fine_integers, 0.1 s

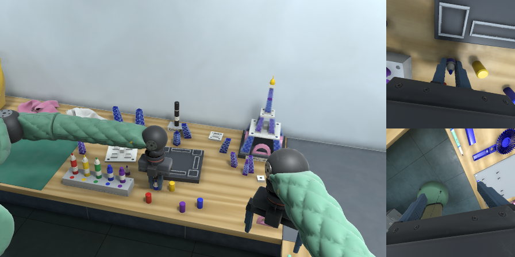R 537 -442 1049, 0 0 -100, 0 -100 0, 110. L 759 42 815, 0 0 -100, 27 -96 0, 20. Base. Camera -110 -560 1767, 74 39 -55, 48 -87 3
53657,-44173,104879,-31393,-9,34,11000,75878,4159,81539,31093,4302,-38,1998,0,0,0

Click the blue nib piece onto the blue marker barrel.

53647,-44185,104874,-31395,-10,34,11000,75876,4108,81817,31081,4301,-32,0,3,-4,0
